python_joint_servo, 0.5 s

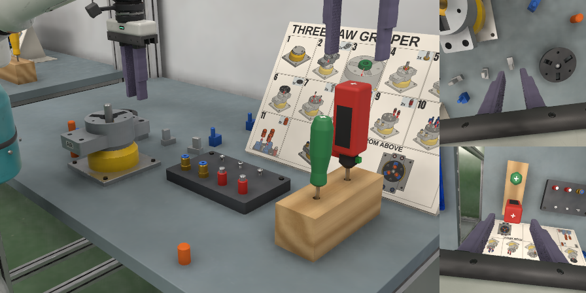R joints 110 35 -93 52 98 -107 3, 577 -335 278, 0 0 -100, -25 97 0, 70. L joints 84 48 -79 108 88 -98 74, 439 212 113, 0 0 -100, -25 97 0, 30. Torso joints 380. Base. Camera 53 -853 414, 46 81 -37, 86 -50 -3
right.servo_j([1.927, 0.609, -1.622, 0.905, 1.707, -1.874, 0.056])
right.gripper.move(0.070)
left.servo_j([1.459, 0.833, -1.376, 1.884, 1.534, -1.705, 1.293])
left.gripper.move(0.030)
torso.move(0.380)
base.move(0.000, 0.000, 0.000)

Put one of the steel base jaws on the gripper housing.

right.servo_j([1.922, 0.614, -1.623, 0.913, 1.707, -1.868, 0.059])
left.servo_j([1.382, 0.828, -1.434, 1.879, 1.447, -1.605, 1.293])
torso.move(0.383)
